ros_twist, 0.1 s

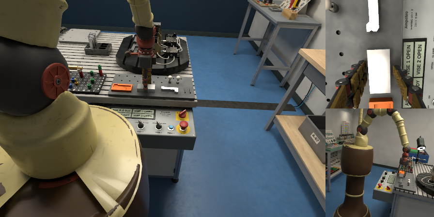R 527 -257 948, 0 0 -100, -97 23 0, 53. Base. Camera -250 -154 1505, 72 -18 -67, -21 -98 4

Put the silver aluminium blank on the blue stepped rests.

twist: {linear: {x: 0.001, y: 0.000, z: -0.005}, angular: {x: 0.02, y: -0.03, z: 0.00}}
gripper: {position: 0.013}
cmd_vel: {linear: {x: 0.000, y: 0.000}, angular: {z: 0.00}}
